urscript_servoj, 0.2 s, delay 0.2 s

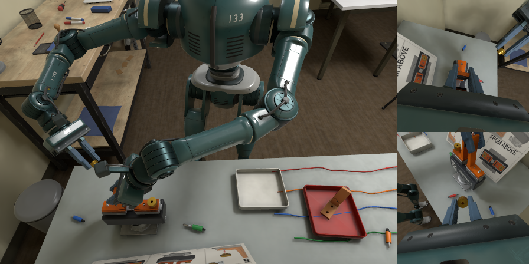R joints 65 68 -70 91 -63 58 -73, 518 -284 959, 28 65 -71, 96 -20 20, 23. L joints 77 -2 -71 50 -91 56 -31, 603 -153 980, 19 -68 -71, -96 -27 0, 23. Torso joints 396. Base. Camera 780 153 1502, -61 -22 -76, -27 96 -7
servoj([1.1425, 1.1882, -1.2146, 1.5852, -1.0925, 1.0197, -1.2751]) # right
rq_move(202) # right
servoj([1.3370, -0.0317, -1.2386, 0.8794, -1.5934, 0.9794, -0.5431]) # left
rq_move(202) # left
set_torso([0.396])
set_base([0.000, 0.000, 0.0000])

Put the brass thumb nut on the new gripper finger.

rq_move(255) # right
servoj([1.3374, -0.0319, -1.2426, 0.8805, -1.5979, 0.9782, -0.5410]) # left
rq_move(158) # left
